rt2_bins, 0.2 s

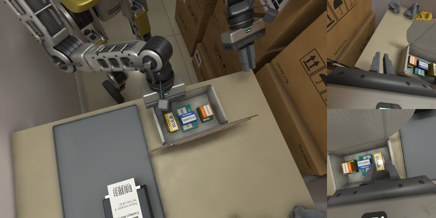R 515 -146 95, 42 -19 -89, -40 -92 1, 33. L 576 135 133, 74 -18 -64, -24 -97 0, 11. Base. Camera 607 -250 642, -20 19 -96, 67 74 1

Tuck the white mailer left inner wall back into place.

0 112 126 129 118 103 129 180 131 126 127 127 127 121 222 128 128 128
